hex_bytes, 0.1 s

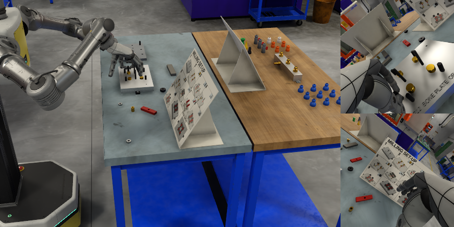R -188 775 1524, 0 100 0, 99 0 17, 104, tips 9 -10 133, 25 112 135, 7 113 135, -11 113 131. L -228 991 1996, 10 100 1, -100 10 2, 0, tips 18 -40 122, 19 -62 124, 7 -47 73, -11 -45 65. Base. Camera 1035, 0 54 84, 100 0 0

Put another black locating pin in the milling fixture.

800800800800800800000800800800800800800800800800800800800802801819800800800FFF7FF81C802800800800800800800800800800800800800
